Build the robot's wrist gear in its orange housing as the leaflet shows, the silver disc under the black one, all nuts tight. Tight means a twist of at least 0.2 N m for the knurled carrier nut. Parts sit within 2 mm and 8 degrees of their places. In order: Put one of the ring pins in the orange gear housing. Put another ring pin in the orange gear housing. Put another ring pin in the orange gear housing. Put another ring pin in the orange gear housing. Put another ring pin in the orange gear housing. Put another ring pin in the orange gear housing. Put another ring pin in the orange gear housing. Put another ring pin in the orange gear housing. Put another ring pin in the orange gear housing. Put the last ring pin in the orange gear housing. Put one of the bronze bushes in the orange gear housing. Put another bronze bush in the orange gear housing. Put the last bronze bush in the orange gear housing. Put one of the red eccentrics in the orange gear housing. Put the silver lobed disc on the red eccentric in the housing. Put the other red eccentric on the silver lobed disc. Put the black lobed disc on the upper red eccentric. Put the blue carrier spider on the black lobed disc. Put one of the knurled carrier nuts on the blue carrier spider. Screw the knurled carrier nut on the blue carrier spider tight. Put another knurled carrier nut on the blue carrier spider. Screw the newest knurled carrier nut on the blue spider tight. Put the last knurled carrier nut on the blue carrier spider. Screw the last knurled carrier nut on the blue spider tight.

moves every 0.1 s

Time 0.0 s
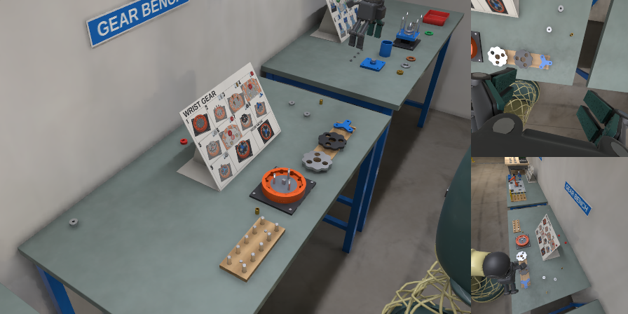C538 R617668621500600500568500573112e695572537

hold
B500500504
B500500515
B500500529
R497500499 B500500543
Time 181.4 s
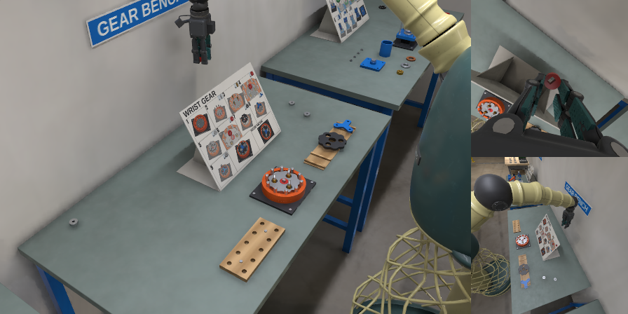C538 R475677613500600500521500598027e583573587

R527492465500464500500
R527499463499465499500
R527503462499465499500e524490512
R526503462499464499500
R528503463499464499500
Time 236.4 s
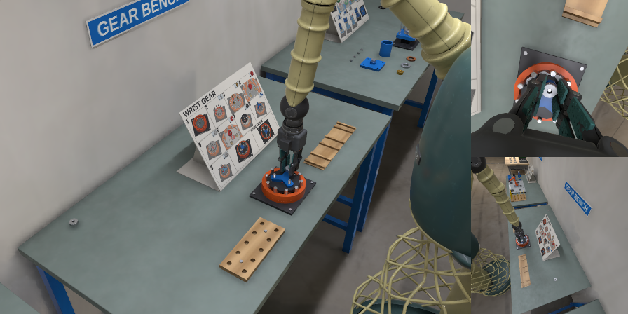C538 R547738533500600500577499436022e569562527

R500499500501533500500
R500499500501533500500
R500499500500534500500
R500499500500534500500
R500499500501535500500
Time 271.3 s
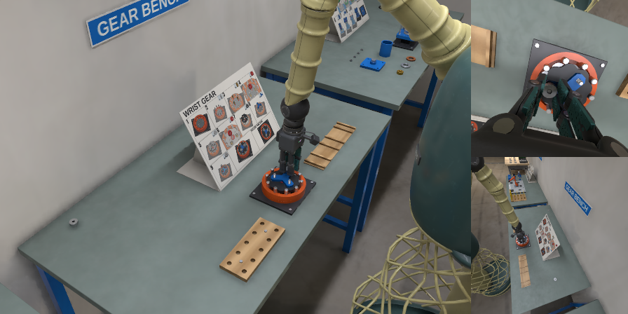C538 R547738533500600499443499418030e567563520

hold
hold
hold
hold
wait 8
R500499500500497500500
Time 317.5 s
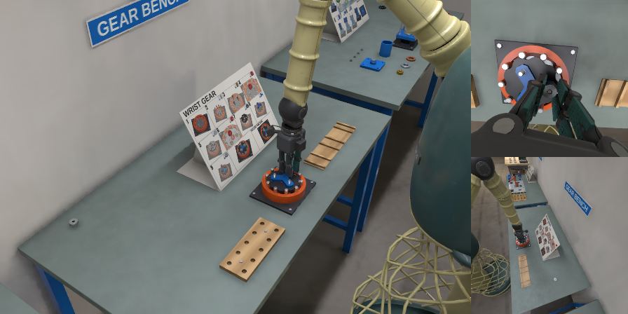C538 R547739533502600501576498565022e569564543

R501500499501534499500
R500499500501533499500
R500499500501534500500
R500499500501534500500
R500499499501533500500
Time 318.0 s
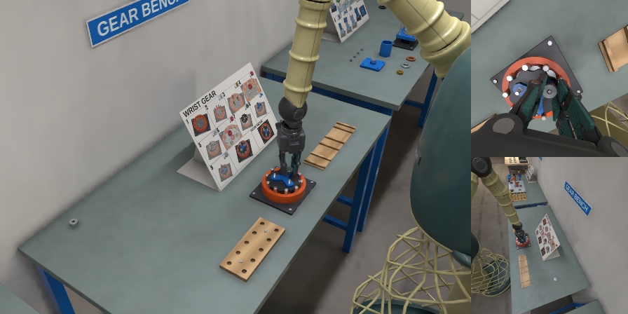C538 R547739533502600500600498505022e568563537

R500499499501533499500
R501499499501533499500
R501499500501533500500
R501499500501532500500
R501499500501532500500
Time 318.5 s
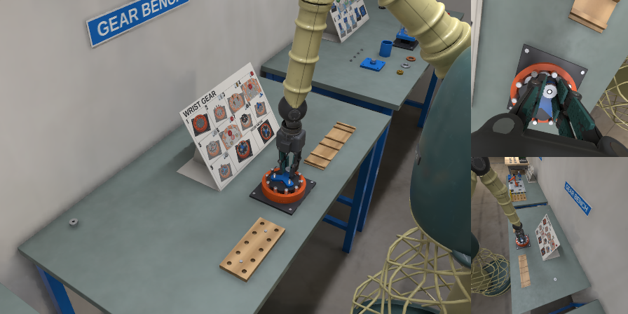C538 R547739533503600499584498445022e568563532

R501499499501532500500
R500499499501533500500
R500499499501533500500
R501499499501533500500
R501499500501533500500
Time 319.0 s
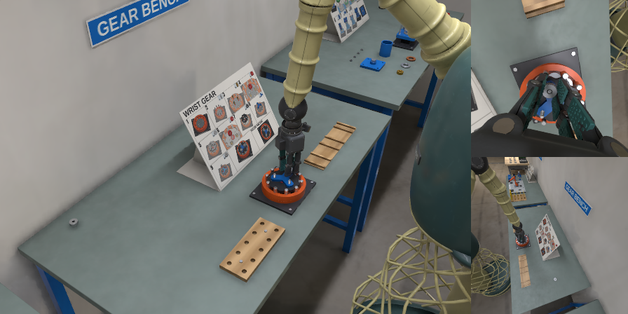C538 R547739533502600499536498407022e567563528

R501499500501533500500
R500499500501529500500
R500500500500521500500
R500500500500495500500
hold
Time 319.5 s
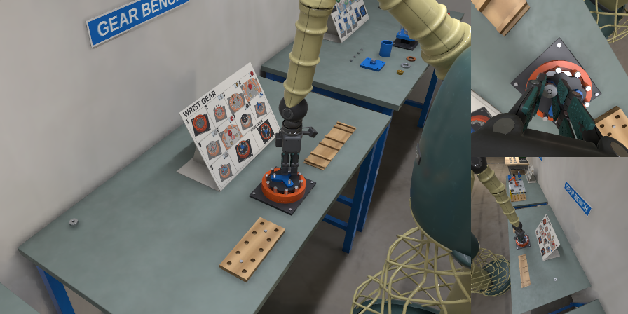C538 R547739533502600499502499400022e567563525

hold
hold
hold
R500500500500500500515
R500500500500500500513
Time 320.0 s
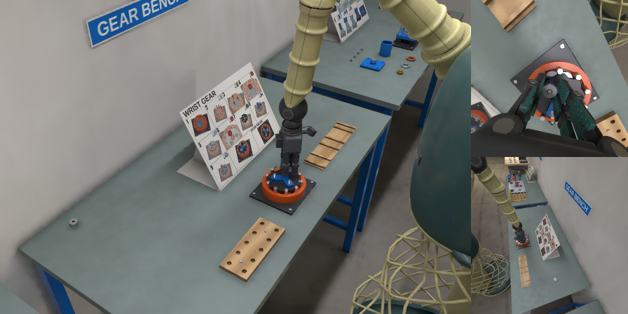C538 R547739533502600499506499400035e567563525

hold
hold
hold
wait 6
R500500500500497500500
R500500500500486500500
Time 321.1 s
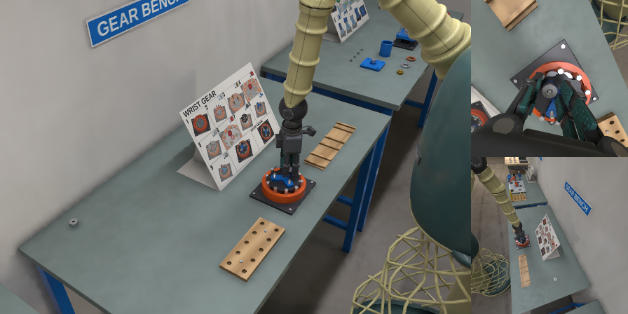C538 R547739533502600499511499401035e567563525

R500500499500475500500
R500499499499470500500
R500499500499469500500
R500500500500470500500
R501500500500470500500
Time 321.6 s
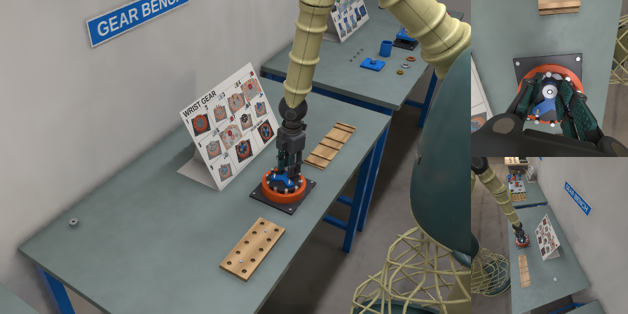C538 R547739533502600500562499422035e567563528

R501500499500470500500
R500500500499470499500
R500500500499473499500
R500500500500484500500
hold
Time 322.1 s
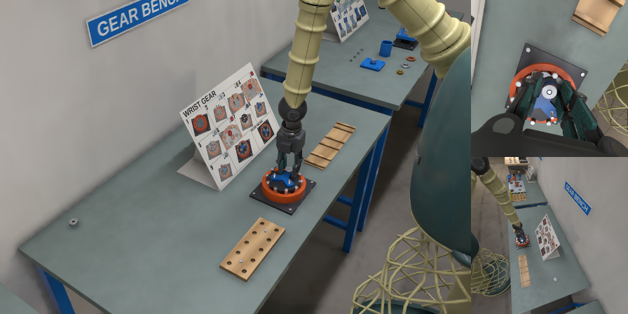C538 R547739533503600500589498455035e567563531

R500499499
hold
hold
hold
hold
R500500499500500500465
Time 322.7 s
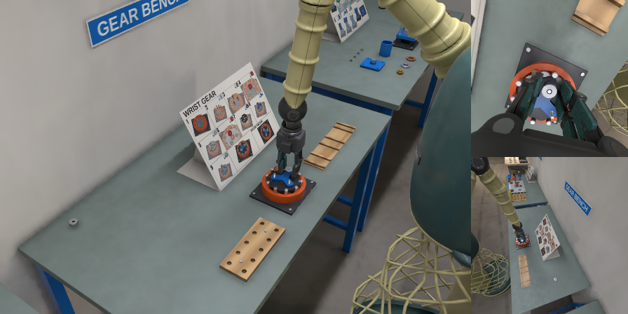C538 R547739533503600500589498455035e568563530

hold
hold
hold
hold
hold
